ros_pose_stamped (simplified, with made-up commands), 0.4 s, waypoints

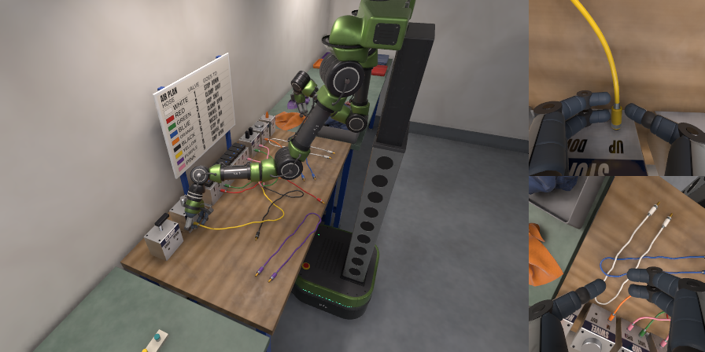R 359 -276 201, -15 -10 -98, -58 82 0, 26, tips 0 -22 129, 12 21 130, -12 21 130. L 528 536 38, 0 0 -100, 5 100 0, 17, tips 0 18 128, 12 -16 132, -12 -15 129. Base. Camera -96 1185 969, 34 -71 -62, -91 -41 -3
right_pose: {position: {x: 0.3589, y: -0.2762, z: 0.2014}, orientation: {x: 0.302, y: -0.949, z: 0.025, w: 0.085}}
right_gripper: {position: 0.0260}
right_thumb: {thumb_x: 0.0000, thumb_y: -0.0222, thumb_z: 0.1292}
right_index: {index_x: 0.0115, index_y: 0.0206, index_z: 0.1301}
right_middle: {middle_x: -0.0115, middle_y: 0.0211, middle_z: 0.1304}
left_pose: {position: {x: 0.5276, y: 0.5356, z: 0.0377}, orientation: {x: 0.027, y: 1.000, z: -0.001, w: 0.002}}
left_gripper: {position: 0.0166}
left_thumb: {thumb_x: 0.0000, thumb_y: 0.0182, thumb_z: 0.1275}
left_index: {index_x: 0.0115, index_y: -0.0161, index_z: 0.1324}
left_middle: {middle_x: -0.0115, middle_y: -0.0149, middle_z: 0.1293}
base: {forward: 0.0000, left: 0.0000, turn_left: 0.000}

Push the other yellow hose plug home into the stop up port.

right_pose: {position: {x: 0.3602, y: -0.2762, z: 0.2009}, orientation: {x: 0.302, y: -0.949, z: 0.024, w: 0.086}}
right_thumb: {thumb_x: 0.0000, thumb_y: -0.0227, thumb_z: 0.1290}
right_index: {index_x: 0.0115, index_y: 0.0205, index_z: 0.1302}
right_middle: {middle_x: -0.0115, middle_y: 0.0210, middle_z: 0.1303}
left_pose: {position: {x: 0.5278, y: 0.5380, z: 0.0352}, orientation: {x: 0.027, y: 1.000, z: -0.001, w: 0.001}}
left_gripper: {position: 0.0086}
left_thumb: {thumb_x: 0.0000, thumb_y: 0.0145, thumb_z: 0.1297}
left_index: {index_x: 0.0115, index_y: -0.0108, index_z: 0.1306}
left_middle: {middle_x: -0.0115, middle_y: -0.0115, middle_z: 0.1306}
